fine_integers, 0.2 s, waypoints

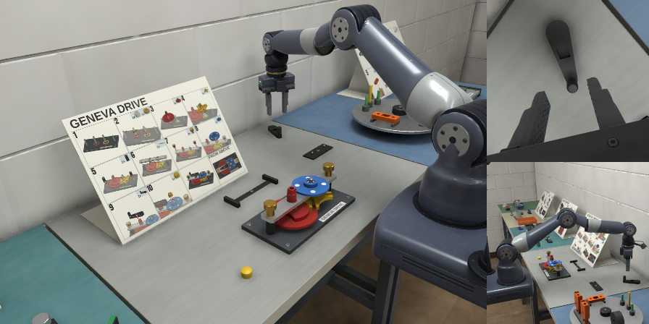R 692 -176 944, -1 0 -100, -50 -87 1, 43. Base. Camera -114 807 1406, 63 -63 -46, -72 -69 -4
69184,-17577,94414,30298,-8095,-73,4331,0,0,0

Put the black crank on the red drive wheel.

70588,-18692,90714,30184,-8348,28,4331,3,2,-2
